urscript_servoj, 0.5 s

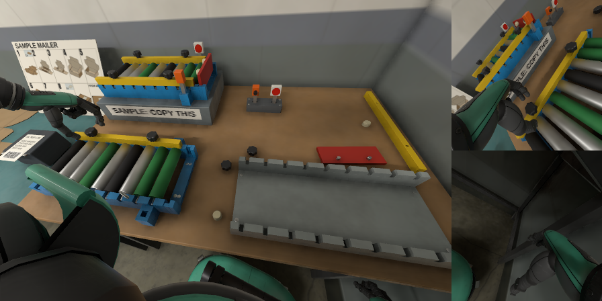R joints -50 12 11 125 19 -30 -3, 224 -289 603, 0 0 -100, 100 0 0, 96, tips 15 -12 123, 21 106 124, 4 106 125, -13 107 122, -28 104 102. L joints 142 131 -102 111 90 -86 -30, 297 564 950, 0 0 -100, -98 19 0, 53, tips 15 -14 124, 23 -83 126, 6 -81 125, -10 -41 66, -22 -39 60. Torso joints 206. Base. Head 24 42. Camera 148 34 1248, 56 30 -77, 40 -91 -7
servoj([-0.8640, 0.2075, 0.1859, 2.1866, 0.3261, -0.5297, -0.0578]) # right
rq_move(0) # right
set_thumb([0.015, -0.012, 0.123]) # right
set_index([0.021, 0.106, 0.124]) # right
set_middle([0.004, 0.106, 0.125]) # right
set_ring([-0.013, 0.107, 0.122]) # right
set_little([-0.028, 0.104, 0.102]) # right
servoj([2.4710, 2.2915, -1.7852, 1.9288, 1.5713, -1.4982, -0.5152]) # left
rq_move(115) # left
set_thumb([0.015, -0.014, 0.124]) # left
set_index([0.023, -0.083, 0.126]) # left
set_middle([0.006, -0.081, 0.125]) # left
set_ring([-0.010, -0.041, 0.066]) # left
set_little([-0.022, -0.039, 0.060]) # left
set_torso([0.206])
set_base([0.000, 0.000, 0.0000])
set_head([0.4188, 0.7315])

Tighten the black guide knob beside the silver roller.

servoj([-0.8652, 0.2074, 0.1865, 2.1884, 0.3263, -0.5300, -0.0576]) # right
servoj([2.4737, 2.3018, -1.7993, 1.9316, 1.5645, -1.4873, -0.5226]) # left
rq_move(146) # left
set_thumb([0.015, -0.018, 0.124]) # left
set_index([0.023, -0.075, 0.126]) # left
set_middle([0.006, -0.075, 0.125]) # left
set_ring([-0.010, -0.040, 0.066]) # left
set_little([-0.021, -0.039, 0.060]) # left
set_base([0.000, 0.000, -0.0002])
set_head([0.4169, 0.7306])
